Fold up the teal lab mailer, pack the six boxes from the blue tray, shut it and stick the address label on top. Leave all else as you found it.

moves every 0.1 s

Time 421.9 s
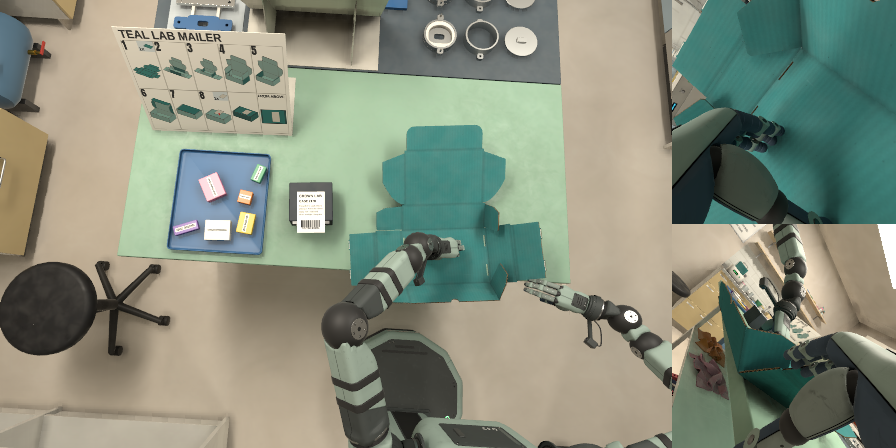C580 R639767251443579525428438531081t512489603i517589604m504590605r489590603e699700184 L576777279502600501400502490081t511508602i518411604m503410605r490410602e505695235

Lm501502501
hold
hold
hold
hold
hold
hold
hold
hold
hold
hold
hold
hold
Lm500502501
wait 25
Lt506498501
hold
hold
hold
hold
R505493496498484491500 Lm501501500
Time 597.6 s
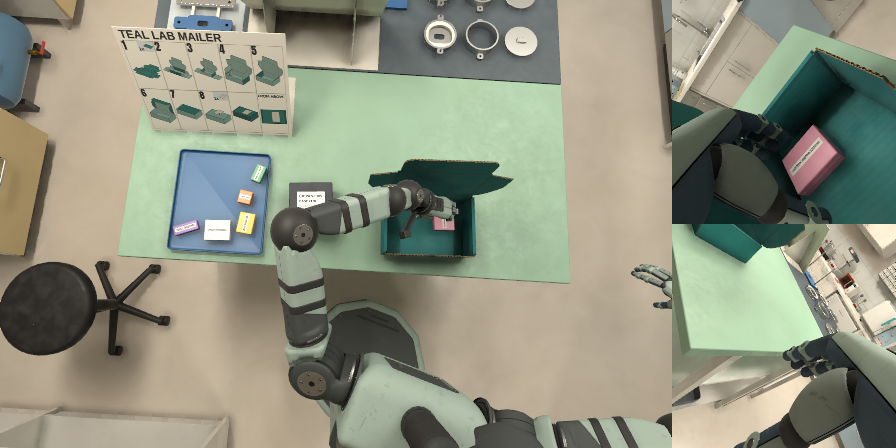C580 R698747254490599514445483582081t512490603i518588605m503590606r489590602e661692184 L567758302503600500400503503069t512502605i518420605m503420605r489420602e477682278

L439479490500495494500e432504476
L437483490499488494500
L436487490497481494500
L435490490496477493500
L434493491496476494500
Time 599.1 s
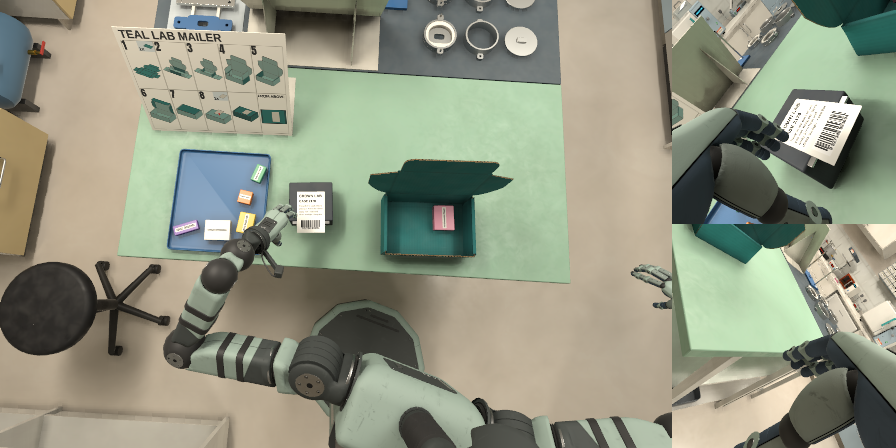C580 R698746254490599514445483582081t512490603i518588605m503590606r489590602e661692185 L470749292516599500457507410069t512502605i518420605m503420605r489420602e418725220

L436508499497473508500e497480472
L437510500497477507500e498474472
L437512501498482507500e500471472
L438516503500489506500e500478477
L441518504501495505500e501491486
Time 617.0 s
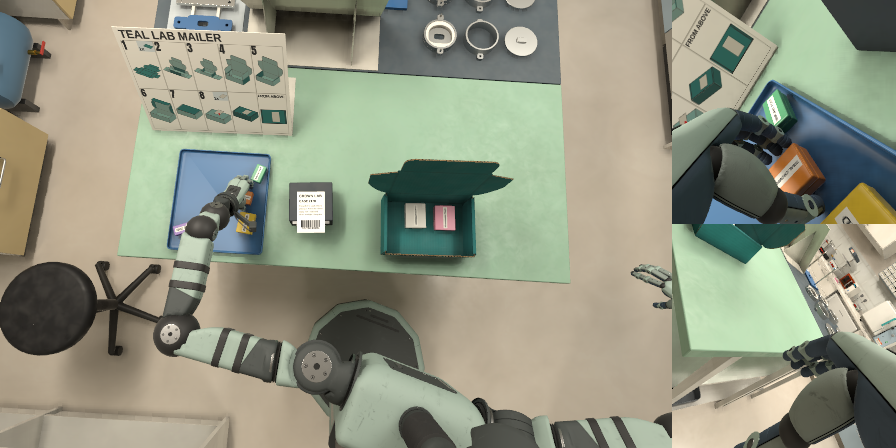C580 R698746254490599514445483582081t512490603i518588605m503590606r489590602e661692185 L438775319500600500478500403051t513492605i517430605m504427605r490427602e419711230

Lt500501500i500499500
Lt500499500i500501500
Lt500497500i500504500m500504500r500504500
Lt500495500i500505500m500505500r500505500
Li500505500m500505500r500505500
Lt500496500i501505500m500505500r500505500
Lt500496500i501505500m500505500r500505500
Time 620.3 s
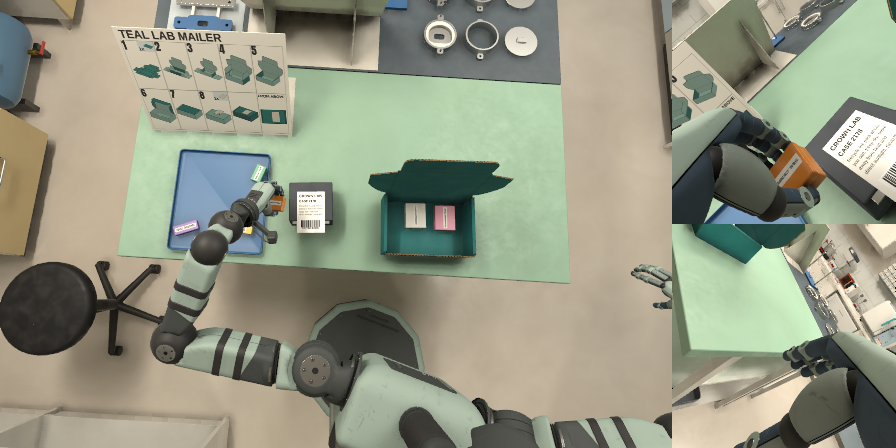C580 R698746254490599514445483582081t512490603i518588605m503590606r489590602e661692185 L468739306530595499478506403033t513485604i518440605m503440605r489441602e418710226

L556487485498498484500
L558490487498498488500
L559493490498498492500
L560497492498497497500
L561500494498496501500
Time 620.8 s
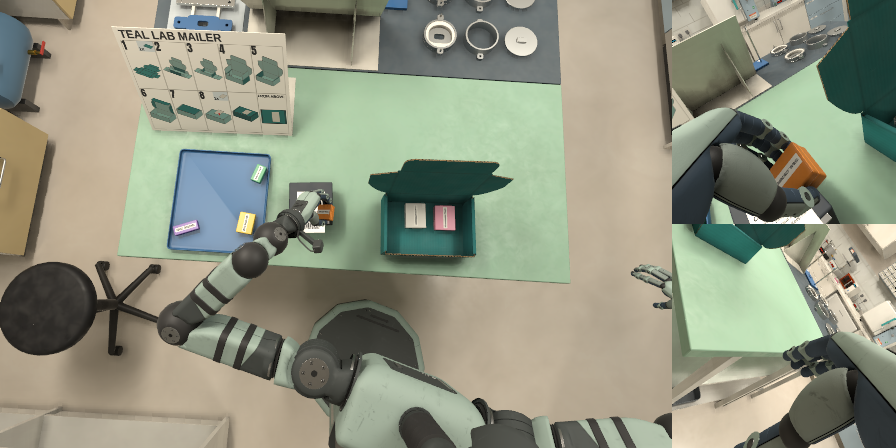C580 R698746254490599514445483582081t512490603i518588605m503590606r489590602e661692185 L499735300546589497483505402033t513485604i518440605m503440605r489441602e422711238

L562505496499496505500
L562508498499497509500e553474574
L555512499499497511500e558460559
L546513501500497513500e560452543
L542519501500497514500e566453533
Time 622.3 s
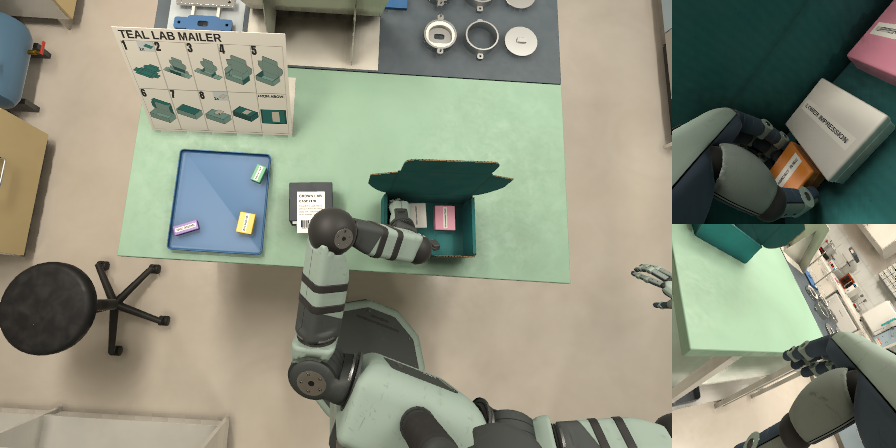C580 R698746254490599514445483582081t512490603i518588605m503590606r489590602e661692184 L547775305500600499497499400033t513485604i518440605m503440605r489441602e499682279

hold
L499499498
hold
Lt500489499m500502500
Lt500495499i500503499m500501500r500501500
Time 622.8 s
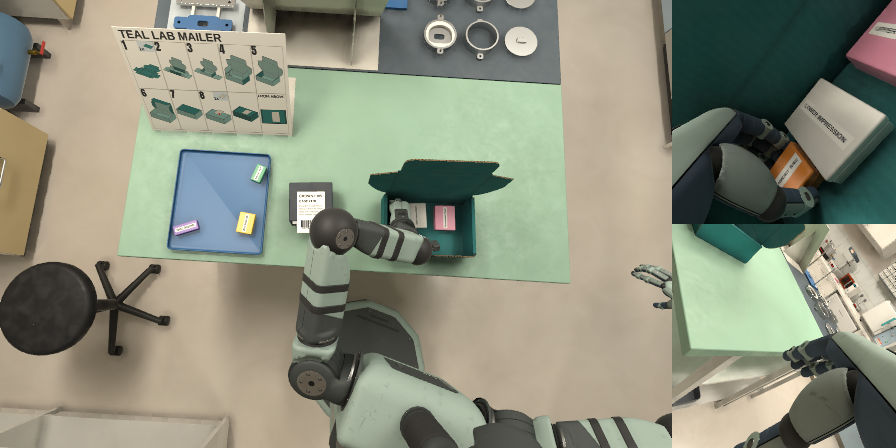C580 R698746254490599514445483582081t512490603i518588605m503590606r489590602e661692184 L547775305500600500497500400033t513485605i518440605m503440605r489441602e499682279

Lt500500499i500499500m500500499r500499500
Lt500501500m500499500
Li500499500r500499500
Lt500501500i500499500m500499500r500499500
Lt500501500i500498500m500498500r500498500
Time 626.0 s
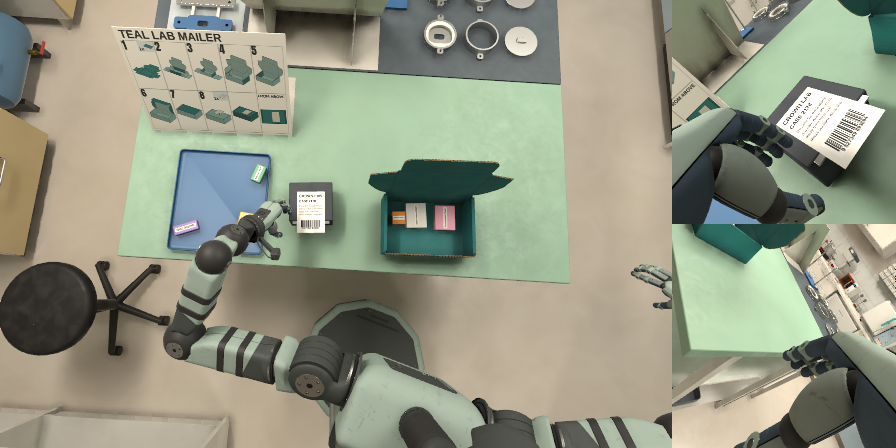C580 R698746254490599514445483582081t512490603i518588605m503590606r489590602e661692185 L464752296523597490472497404050t513492604i518430605m503430605r489429602e419724226

L440516503507489521500e495487472
L442518504506492518500e496483471
L451521506505495513500e498484475
L464523507503498508500e499489486
L479518506e500497495
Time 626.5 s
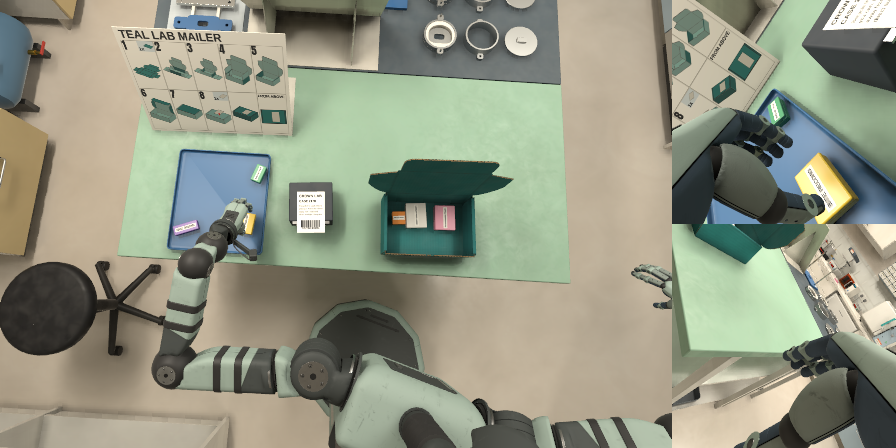C580 R698746254490599514445483582081t512490603i518588605m503590606r489590602e661692185 L441761299501600500481500402050t513492604i518430605m503430605r489429602e417717213

hold
hold
hold
hold
hold
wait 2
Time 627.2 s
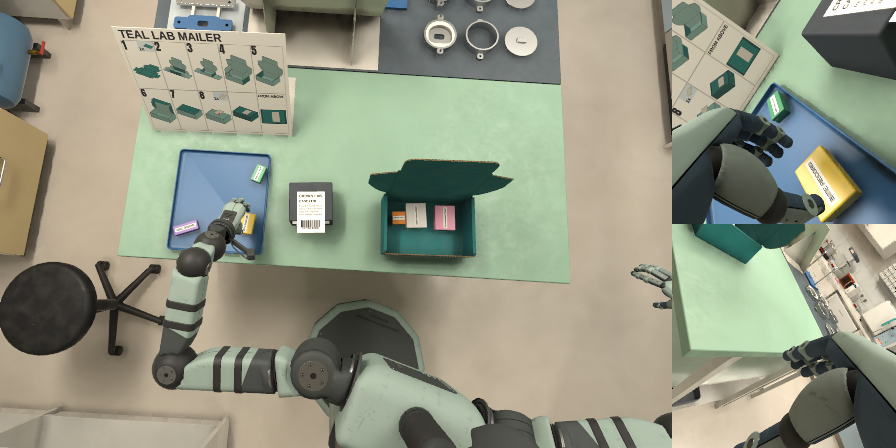C580 R698746254490599514445483582081t512490603i518588605m503590606r489590602e661692185 L439763300500600500482500402050t513492604i518430605m503430605r489429602e417718213

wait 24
L500503499t500503500i500497500m500497500r501497500
L500506499t500506500i500493500m500493500r501493500
L500507499t500509500i499490500m500490500r500490500
L500508499t500511500i499490500m500489500r500489500
L500515499t500511499i500492500m500489500r500491500
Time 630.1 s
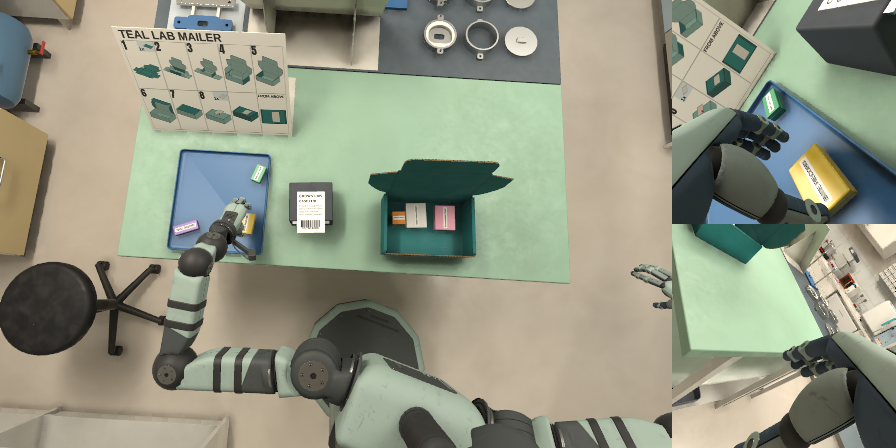C580 R698746254490599514445483582081t512490603i518588605m503590606r489590602e661692185 L439766300500600500482500402069t513501605i517419606m503419605r490419603e417718212

L500521499i500493499r500493500
L500521499
L500515499t500502500
L500508499i500499500
hold
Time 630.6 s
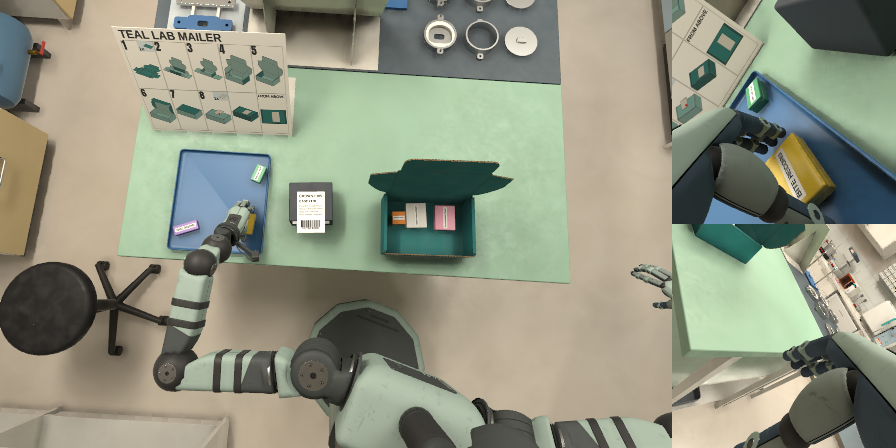C580 R698746254490599514445483582081t512490603i518588605m503590606r489590602e661692185 L439775300500600500481500402081t513509604i517413605m503412605r490412603e417719211

hold
L499499499
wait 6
Lt500499500i500503500m500502500r500501500
Lt500496501i500506501m500505500r500504500
Lt500494500i500506500m500505500
Lt500493500i500505500m500505500r500504500
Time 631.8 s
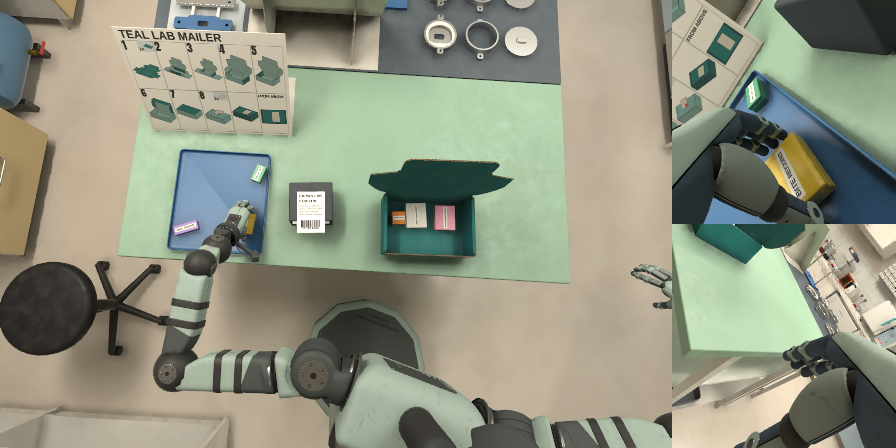C580 R698746254490599514445483582081t512490603i518588605m503590606r489590602e661692185 L439775300500600500482500402075t513505604i517418605m503416605r490415603e417719211

Li500504500m500505500r500504500
Lt500494500i500505500m500505500r500504500
Lt500494500i500505500m500505500r500504500
Lt500494500i500505500m500505500r500504500
Lt500494500i500505500m500505500r500504500
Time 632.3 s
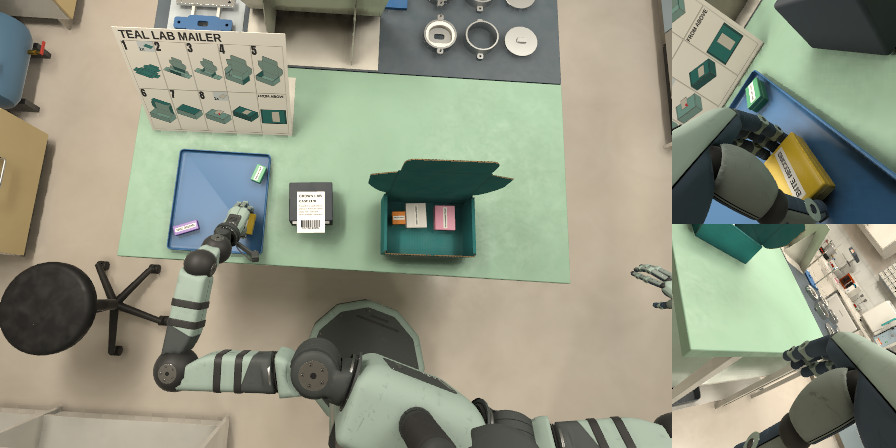C580 R698746254490599514445483582081t512490603i518588605m503590606r489590602e661692185 L439775300500600500481500402059t513496604i517425605m503424605r490421602e417719211

Lt500499500i501500500m500505500r500504500
Lt500499500m500500501r500504500
Lt500494500i500503500m500501500r500507500
Lt500488500i499506500
Lt500486500i499507500m500504499r500501500
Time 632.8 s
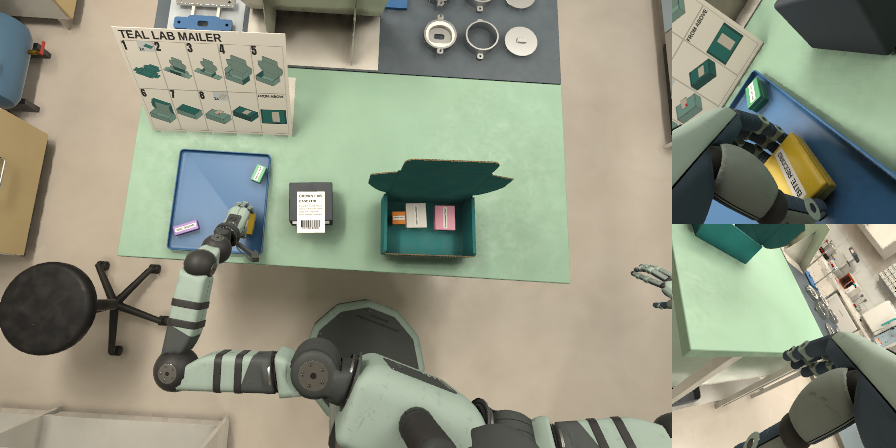C580 R698746254490599514445483582081t512490603i518588605m503590606r489590602e661692185 L439775300500600500481500402057t513496604i518426605m503426606r490427603e417719211

L499498499
L499493499i500507500r500501500
L499486499
L500476499
L500471499t499487499
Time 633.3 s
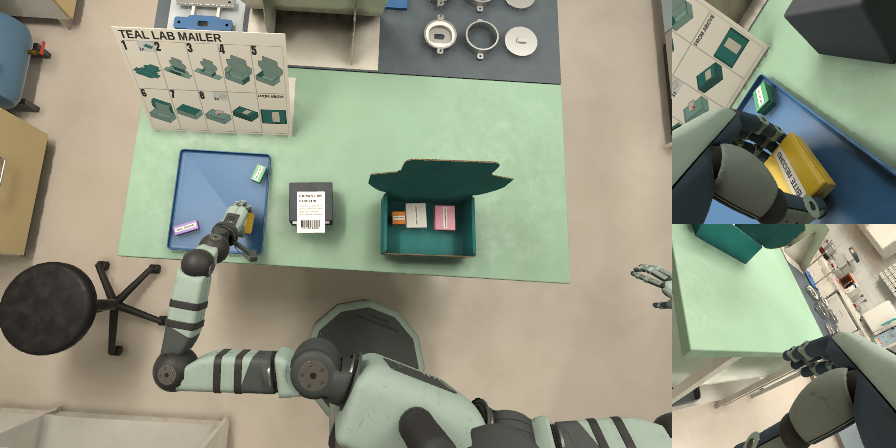C580 R698746254490599514445483582081t512490603i518588605m503590606r489590602e661692185 L439771299500600500481500402056t513495605i517426605m503426605r489426602e417718211

L500480499
L500492499
hold
hold
hold
hold
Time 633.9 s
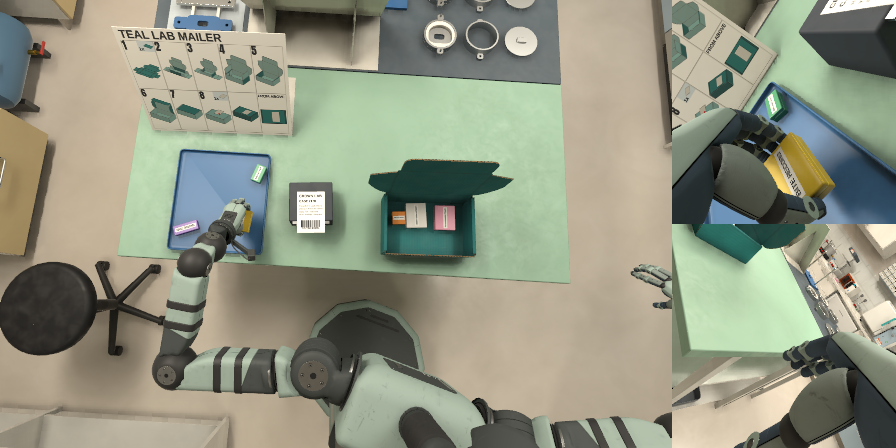C580 R698746254490599514445483582081t512490603i518588605m503590606r489590602e661692185 L439764299500600500482500402056t513494604i517426605m503426605r489426602e417718212

L508486501
L518473502
L536468504501500498500
L550470506502500497500e501488525
L560475506503504496500
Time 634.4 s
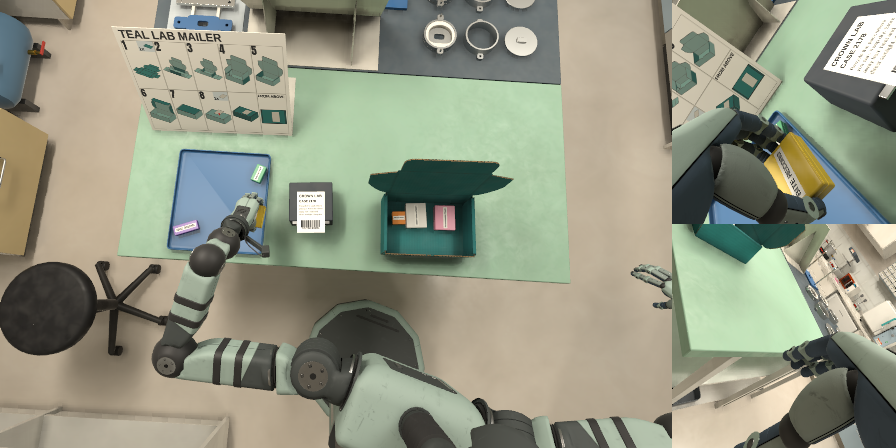C580 R698746254490599514445483582081t512490603i518588605m503590606r489590602e661692185 L449754301502600501482501402056t513494604i517426605m503426605r489426602e417715220

L563482505504508495500
L564487503505513494500
L564489502506517494500
L565492500506519495500
L565494499506519496500
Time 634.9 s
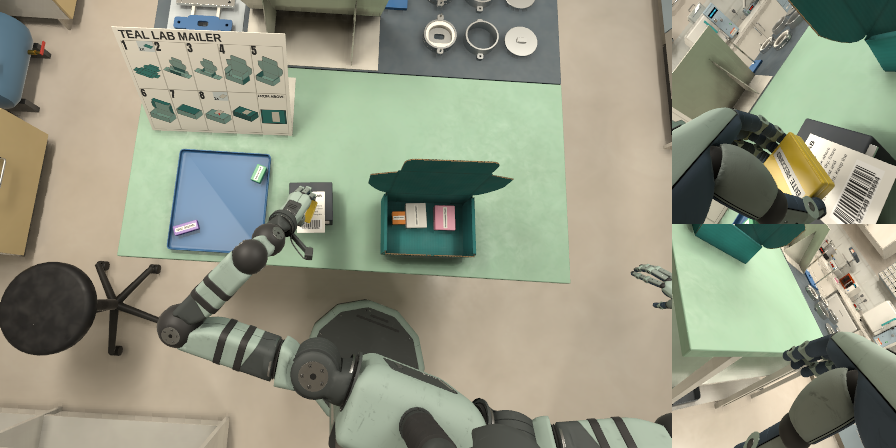C580 R698746254490599514445483582081t512490603i518588605m503590606r489590602e661692185 L486746303512599508459513410056t513494604i517426605m503426605r489426602e420712236

L565497497505519497500
L566499496505520499500
L565501494504520501500
L565502493503520502500e533496550
L565504492502521504500
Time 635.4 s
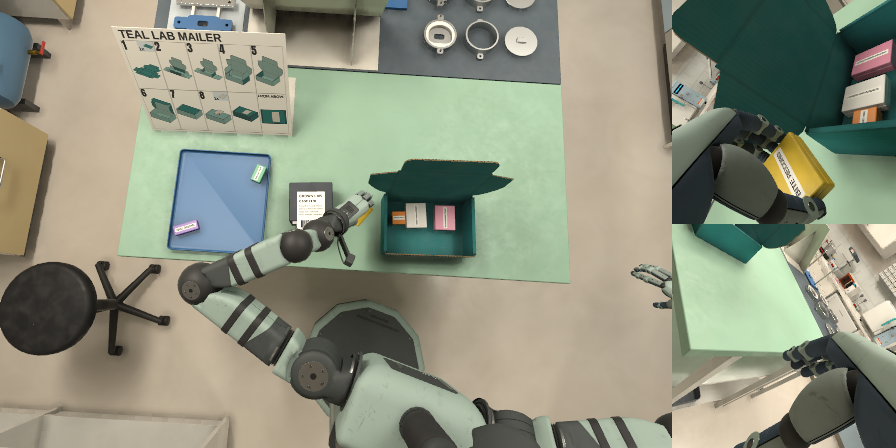C580 R698746254490599514445483582081t512490603i518588605m503590606r489590602e661692185 L517746302516598510433519428056t513494604i517426605m503426605r489426602e432708258

L565507491501521505500
L565509489500521506500
L564512487499521507500e559496541
L563516486498522507500e562500535
L561521485498522507500e562504528
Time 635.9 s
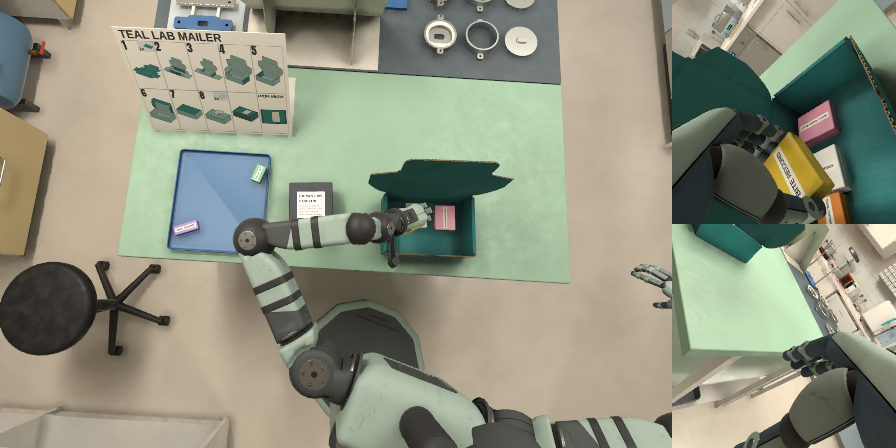C580 R698746254490599514445483582081t512490603i518588605m503590606r489590602e661692184 L551751296508600505410510458056t513494604i517426605m503426605r489426602e461706280

L557527484498522506500e560509521
L551532484498521505500e555515515
L538534487499517503500
L524533491499514501500
L512528495500511500500
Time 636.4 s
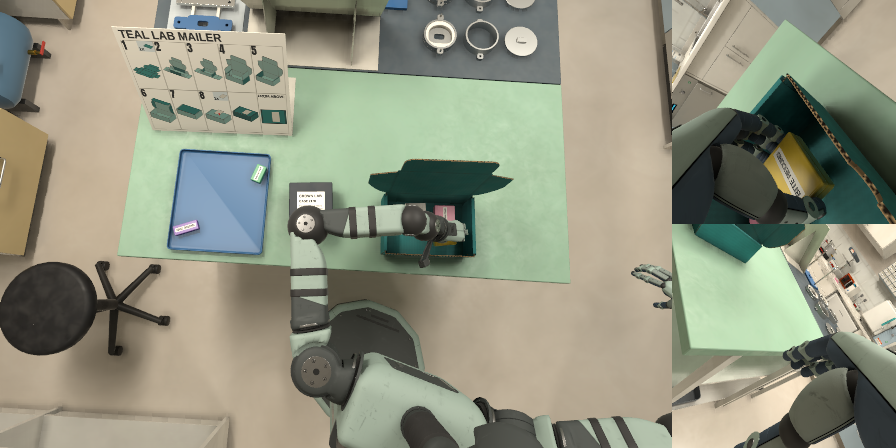C580 R699747254490599514445483582081t512490603i518588605m503590606r489590602e661692184 L578768288500600500400500495056t513494604i517426605m503426605r489426602e486712287

L505522497500508500500
L502513498
hold
hold
L498499499500500499500
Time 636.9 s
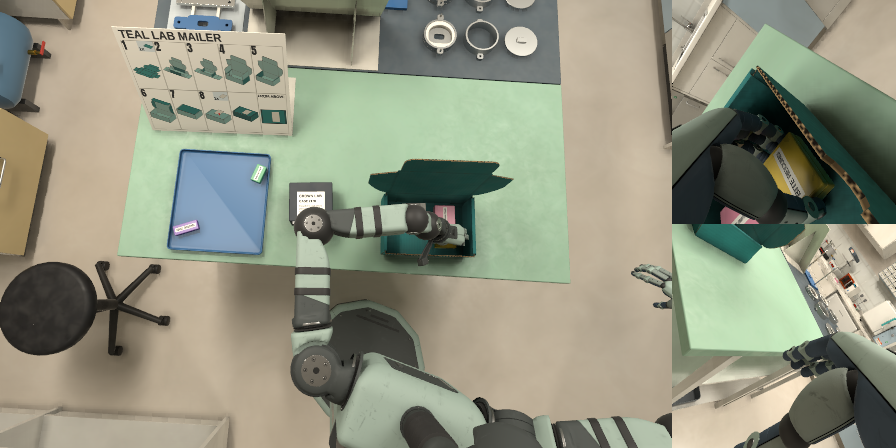C580 R698746254490599514445483582081t512490603i518588605m503590606r489590602e661692184 L580775287499600500400499503056t513494604i517426605m503426605r489426602e489715287

hold
hold
L499499500
hold
Lt500494500i501504500m500502500r500501500
Lt500501500i500501500m500501500r500501500
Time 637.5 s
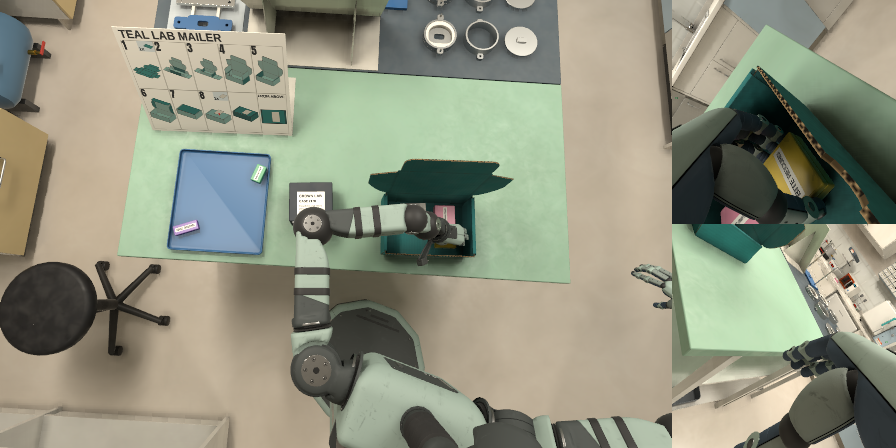C580 R698746254490599514445483582081t512490603i518588605m503590606r489590602e661692184 L580775287500600500400500503056t513495604i518426605m503426605r489426602e488716287

Li500499500m500499500r500499500
hold
Lt500499500i500498500m500498500r500498500
Lt500501500m500498500r500498500
Lt500505500i500495500m500495500r500495500
Lt500507500i500494500m500494500r500494500
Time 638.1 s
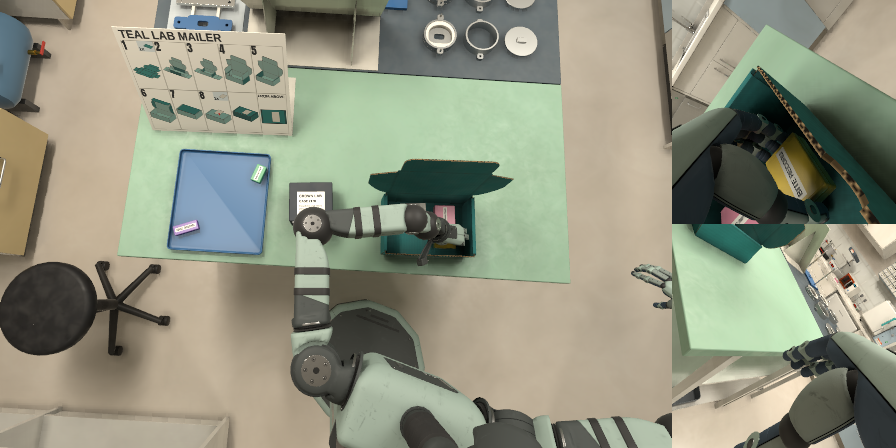C580 R698746254490599514445483582081t512490603i518588605m503590606r489590602e661692184 L580775287500600500400500503065t513499604i518422605m503422605r489422603e488716287

Lt500505500i500496500m500496500
hold
Lm500499500
hold
L497491500
L493476500
L481463500500500499500e484484498
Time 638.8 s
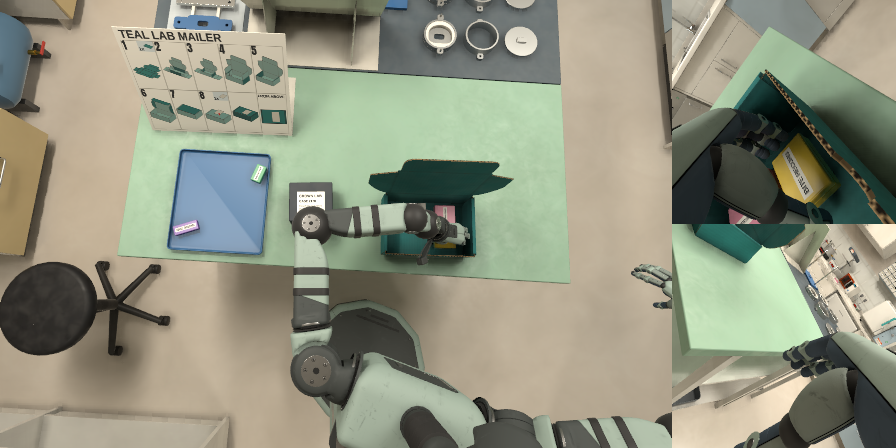C580 R698747254490599514445483582081t512490603i518588605m503590606r489590602e661692184 L579771288500600500400500503072t512503604i518419605m503419605r489418603e487713287

L464458499500501498500
L449461500500502496500
L439469499500502495500
L435477498499502495500e435499476
L433483498499501494500e436504467
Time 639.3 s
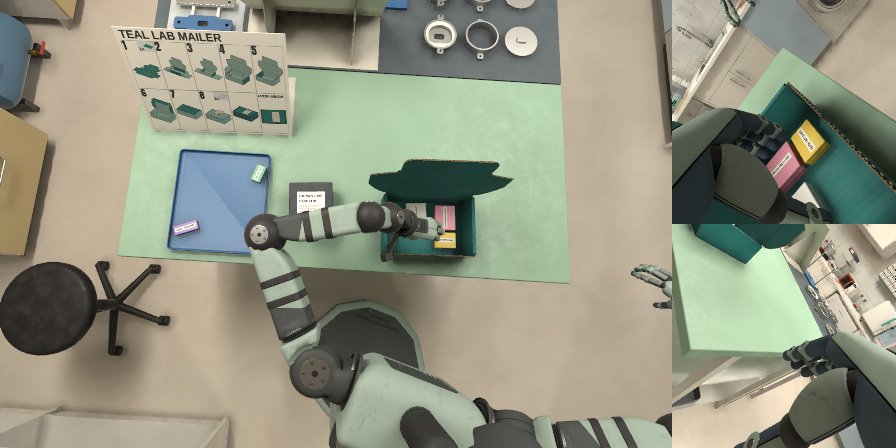C580 R698746254490599514445483582081t512490603i518588605m503590606r489590602e661692184 L557754288506600500400506505072t512503604i518419605m503419605r489418603e460708280

L433488498498495494500e437507459
L432490498496485494500e436507449
L431493498495477494500
L431495498494474494500
L432497499494473496500
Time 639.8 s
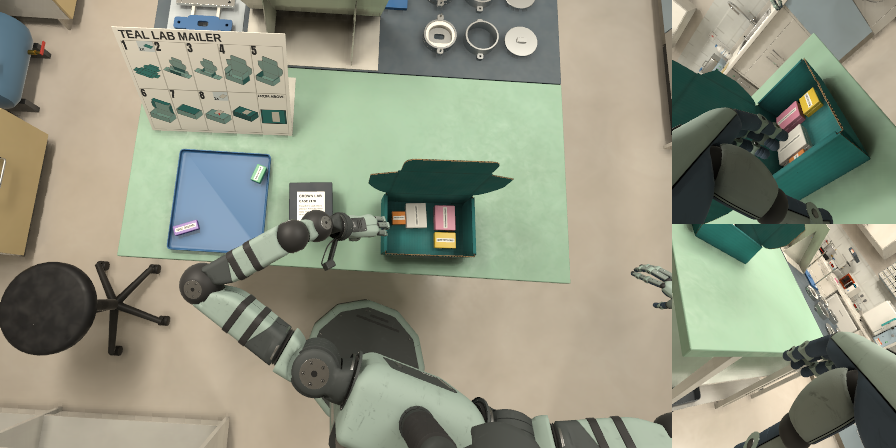C580 R698746254490599514445483582081t512490603i518588605m503590606r489590602e661692184 L523748288518598498403517481072t512503604i518419605m503419605r489418603e428711251

L432499500493473497500e471504433
L432500500493473498500
L432501500493472500500
L432502500493471502500
L432502501493471503500
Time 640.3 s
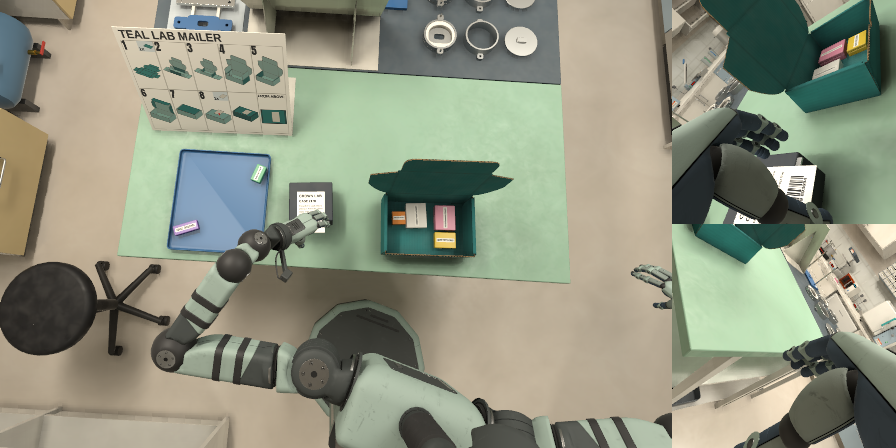C580 R698746254490599514445483582081t512490603i518588605m503590606r489590602e661692185 L484748288523597497429514431072t512503604i518419605m503419605r489418603e417714219

L433503502494471504500
L434503502495470506500e500496473
L434505502495469507500e500492477
L434505503496469507500
L435506503497469508500
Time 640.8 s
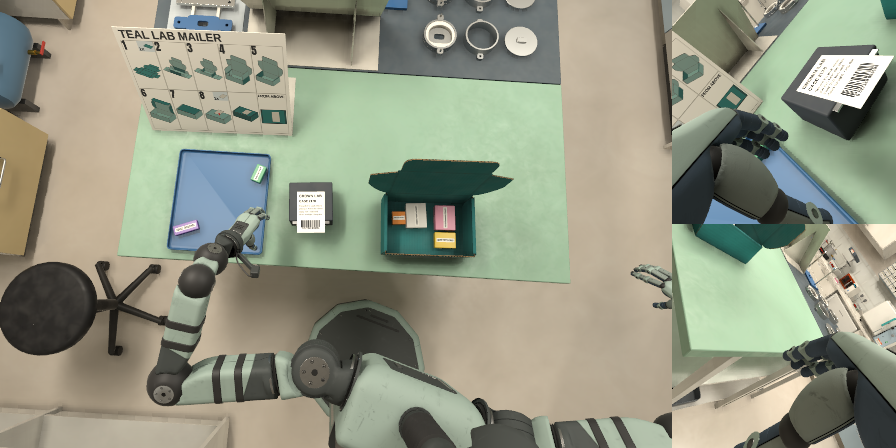C580 R698746254490599514445483582081t512490603i518588605m503590606r489590602e661692185 L449750290515599498475502403072t512503604i518419605m503419605r489418603e417712205

L435507504498469508500
L434509505498469507500
L435510506499471506500
L436512507500478506500
L436515508500488505500
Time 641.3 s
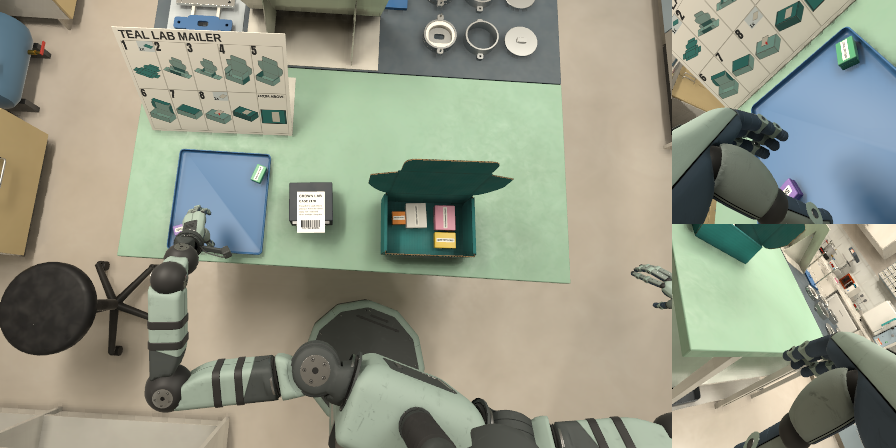C580 R698746254490599514445483582081t512490603i518588605m503590606r489590602e661692185 L415755293504600500526499403072t512503604i518419605m503419605r489418603e418710204

L443518509500496504500
L456520508
L473517506501501502500
L488508503
hold
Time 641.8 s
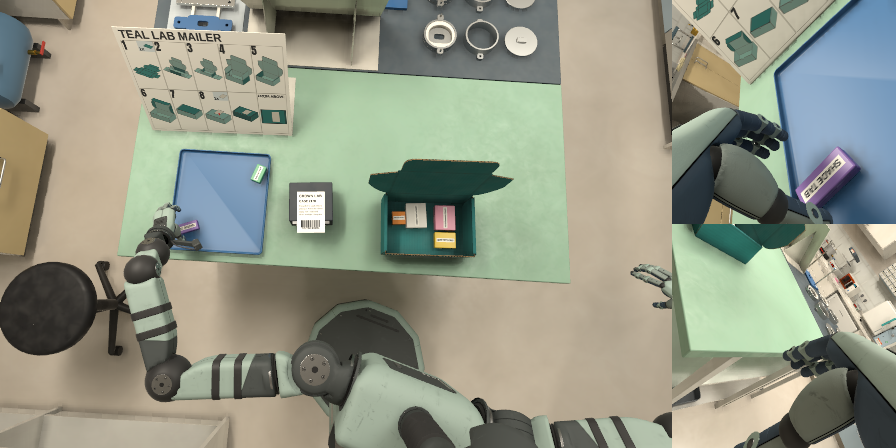C580 R698746254490599514445483582081t512490603i518588605m503590606r489590602e661692185 L395763297500600500529500404072t512503604i518419605m503419605r489418603e417711208

L501499499
hold
hold
hold
L502516500500499500500t500497500i500502500m500502500r500501500
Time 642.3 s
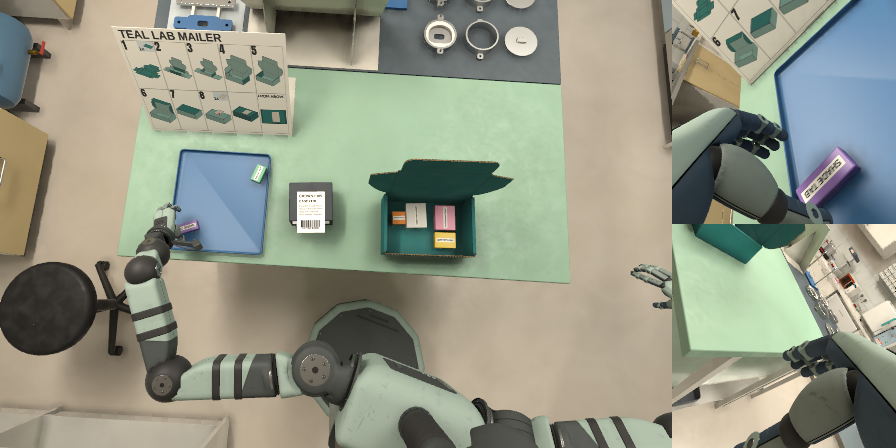C580 R698746254490599514445483582081t512490603i518588605m503590606r489590602e661692185 L396764297500600500529500404071t512503604i518419605m503419605r489418603e417711208

L503531501500498500500t500494500i500505500m500505500r500504500
L502531500i500505500r500508500
L501519499t500495500i500505500m500505500r500504500
L500508499t500495500i500505500m500505500r500504500
Lt500498500i500501500m500501500r500503500
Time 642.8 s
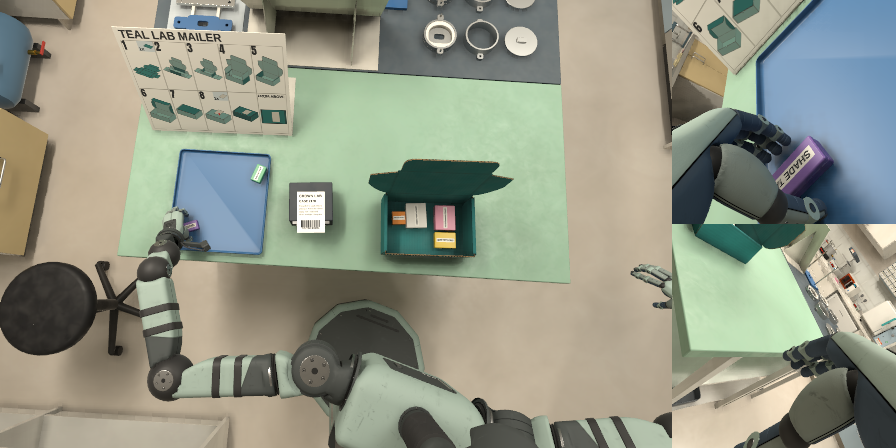C580 R698746254490599514445483582081t512490603i518588605m503590606r489590602e661692185 L397775297500600500530500405056t513495604i518427605m503426605r489425603e417713208

Lt500494500i500503500m500501500
Lt500499500i500501500m500501500r500500499
Lt500497500i500502500r500501500
Lt500501500m500502500r500501500
Lt500497500i500504500m500503500r500504500
Lt500495500i500505500m500505500r500505500
Li500505500m500505500r500505500
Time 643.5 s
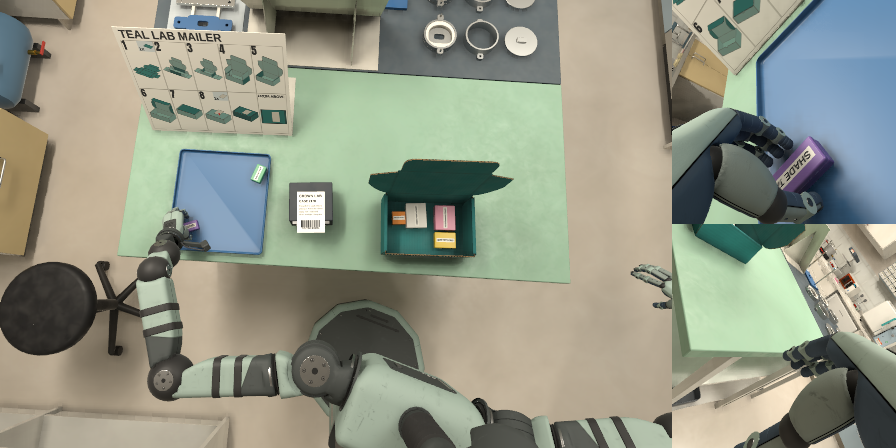C580 R698746254490599514445483582081t512490603i518588605m503590606r489590602e661692185 L397775297500600500530500405047t513490604i518432605m503430605r489430602e417713208

Lt500496500i500505500m500505500r500505500
Lt500496500i500505500m500505500r500505500
Lt500496500i500505500m500505500r500505500
Lt500496500i500505500m500505500r500505500
Lt500496500i500505500m500505500r500505500
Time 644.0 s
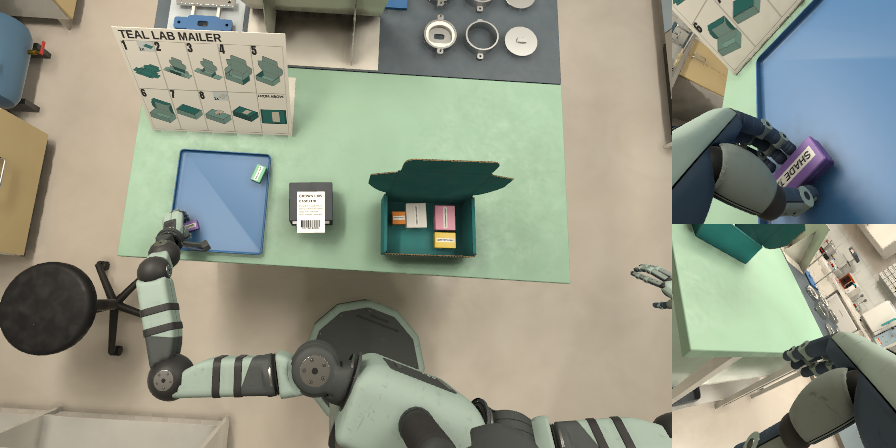C580 R698746254490599514445483582081t512490603i518588605m503590606r489590602e661692185 L397775297500600500530500405033t513484604i518439605m503438605r489438602e417713208

Lt500496500i500505500m500505500r500505500
Lt500496500i500505500m500505500r500505500
Lt500496500i500505500m500505500r500505500
Lt500501500i500500499m500505500r500505500
Lt500498500i500502500m500501500r500501500
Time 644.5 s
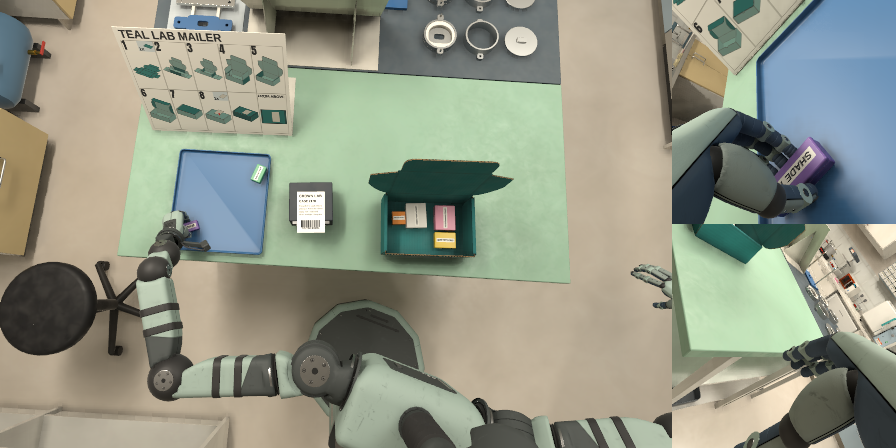C580 R698746254490599514445483582081t512490603i518588605m503590606r489590602e661692185 L397775297500600500530500405026t513483605i518444605m503445606r489446603e417713208

Lt500492498i500504499m500500499r500501500
Lt500486497i500507499m500501499r500501499
Lt500486497i500507498m500502499r500502499
L500497499m500503499
L500491499
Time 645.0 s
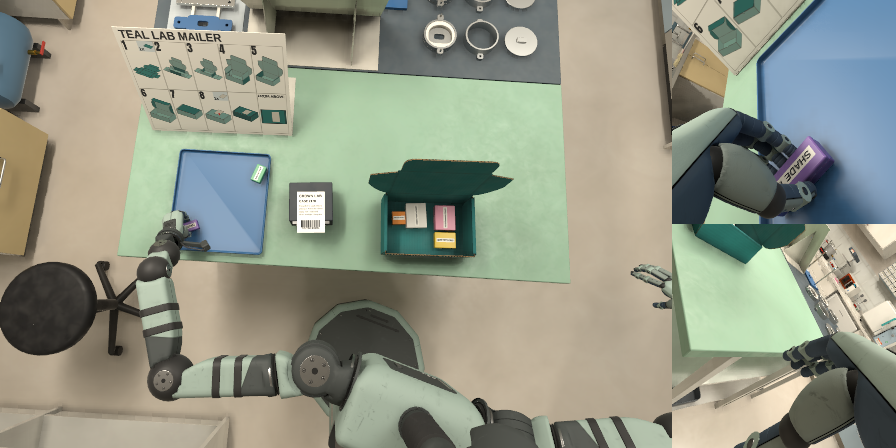C580 R698746254490599514445483582081t512490603i518588605m503590606r489590602e661692185 L397774297500600500530500405024t513481605i518445605m503444605r489445602e417713208

L500482498
L500472499
L500473499
L500485499
hold
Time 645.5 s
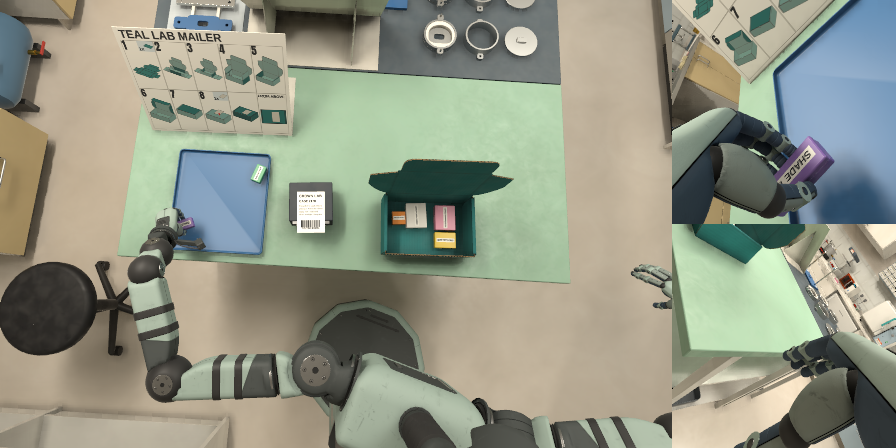C580 R698746254490599514445483582081t512490603i518588605m503590606r489590602e661692185 L397764297500600500530500405024t513481605i518445605m503444605r489445602e417711208

hold
hold
hold
L511490500500507500500
L525481500501514500500
L543478499501521499500
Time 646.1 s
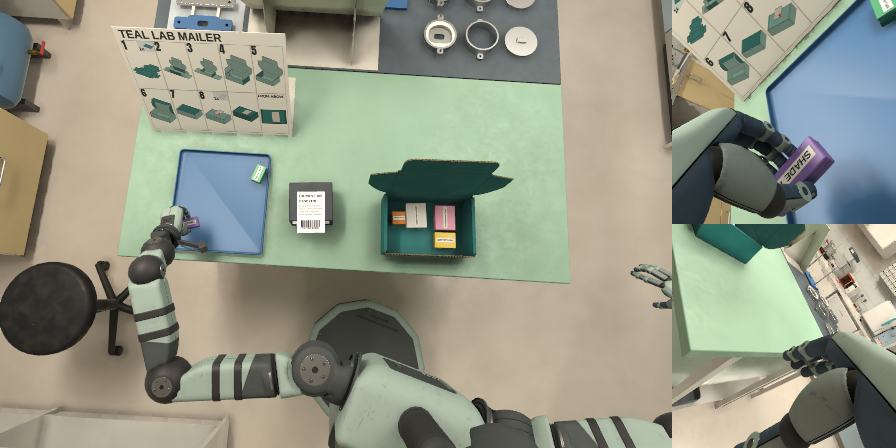C580 R698746254490599514445483582081t512490603i518588605m503590606r489590602e661692185 L401761297500600500521500402024t513481605i518445605m503444605r489445602e417710208

L555481497502525499500
L562484496503526499500
L563487496504526498500
L564488496504527498500
L564490496505527498500
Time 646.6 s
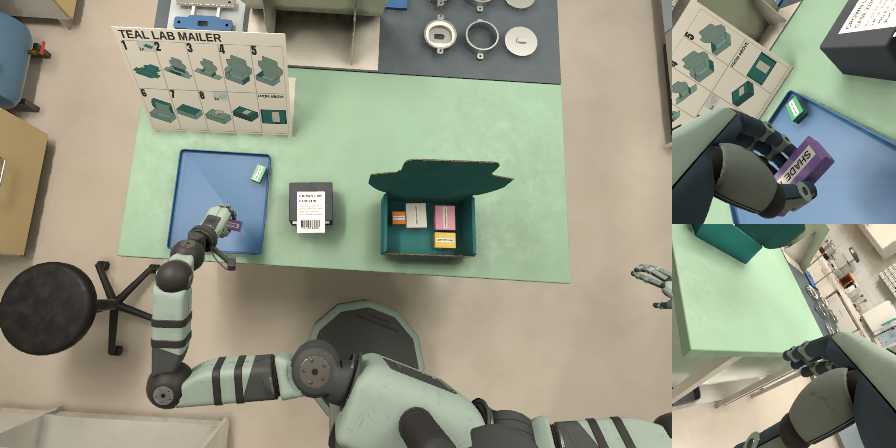C580 R698746254490599514445483582081t512490603i518588605m503590606r489590602e661692185 L436752295504600506471506405024t513481605i518445605m503444605r489445602e417712205

L564491496505527499500
L564491495505526499500
L564491495505526500500
L563493495504527500500e498499524
L564493496503527501500e499496534
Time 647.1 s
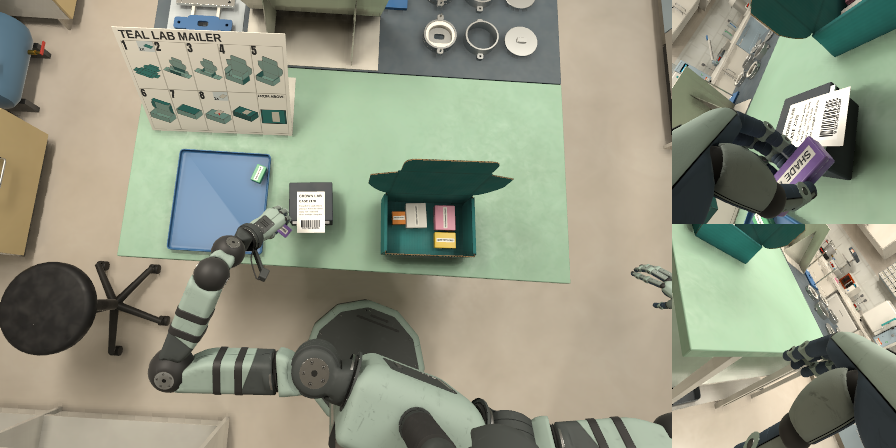C580 R698746254490599514445483582081t512490603i518588605m503590606r489590602e661692185 L469748293508599511430513430024t513481605i518445605m503444605r489445602e417713212

L564494496503527502500e501495541
L564495496502528503500
L564497495501529504500
L564498495500529504500
L564499496499528504500
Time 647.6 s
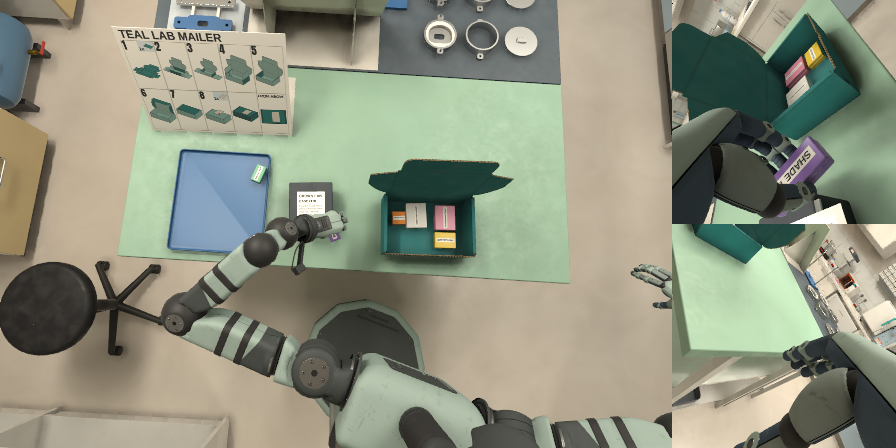C580 R698746254490599514445483582081t512490603i518588605m503590606r489590602e661692185 L503747291507599509404509473024t513481605i518445605m503444605r489445602e422711240

L564502496498527504500
L564505497498524504500
L564512497497515503500e550502558
L561519497497506503500
L554530498497502502500
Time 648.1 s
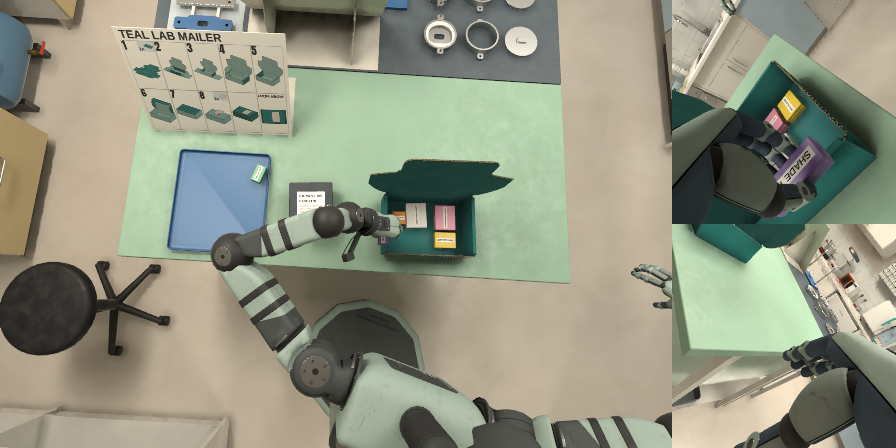C580 R698746254490599514445483582081t512490603i518588605m503590606r489590602e661692184 L536753289501600502400501502024t513481605i518445605m503444605r489445602e445711271

L544539500498501501500
L528542501498500501500
L513543501
L504532503
L499524501e502516500
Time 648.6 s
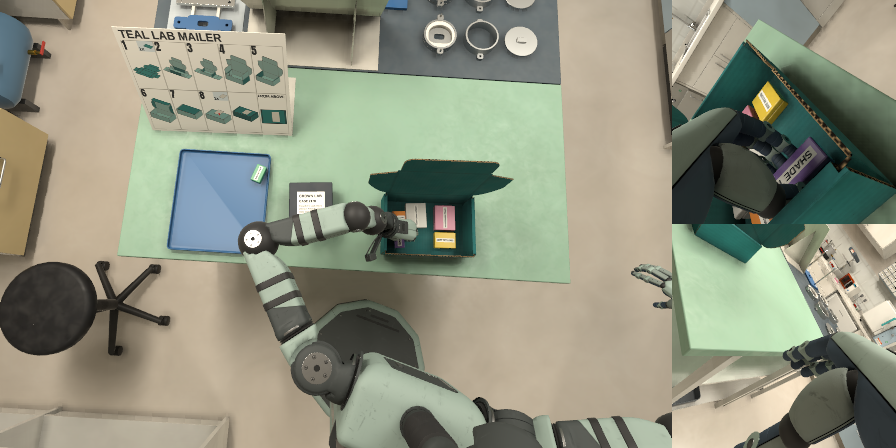C580 R698746254490599514445483582081t512490603i518588605m503590606r489590602e661692184 L547772290500600500400500502024t513481604i518444605m503445605r489445602e458718279

L498513500
hold
hold
L498500500
hold
Lt501489498
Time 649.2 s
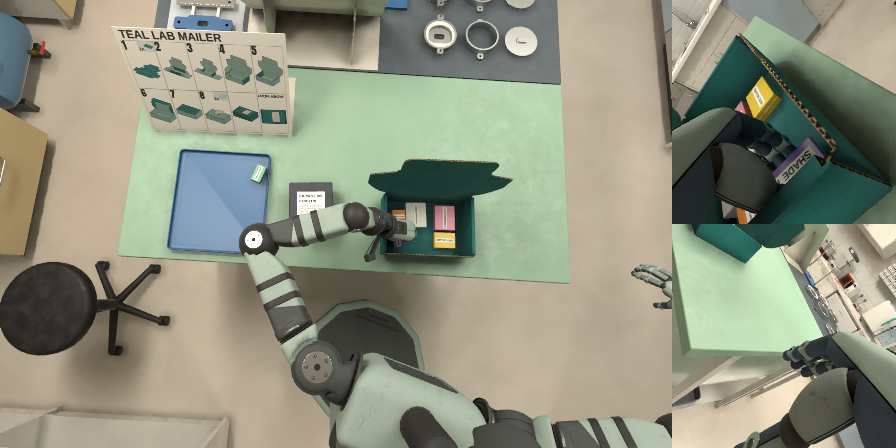C580 R698746254490599514445483582081t512490603i518588605m503590606r489590602e661692184 L547775290500600500400500502023t513480604i518444605m503444605r489445602e458721279

Lt501495499i500503499m500501499r500501500
Lt500500499i500499500m500499500r500499500
Lt500501500
Li500499500m500499500r500499500
Lt500501500i500499500m500499500r500499500
